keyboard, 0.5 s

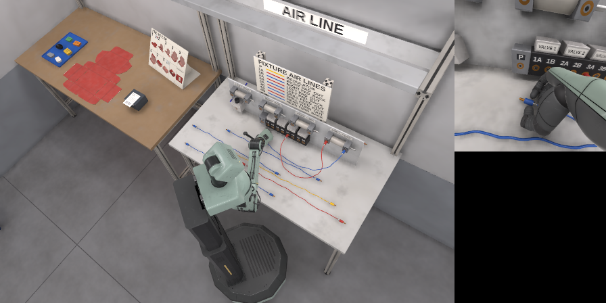R -69 1927 1205, -27 90 36, 79 -1 62, 11, tips 23 35 128, 23 78 130, 8 53 90, -13 48 79. Base. Camera 1925, -13 86 50, 99 15 0

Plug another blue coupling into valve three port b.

> x8 thumb 2 6 -1 index 1 -8 0
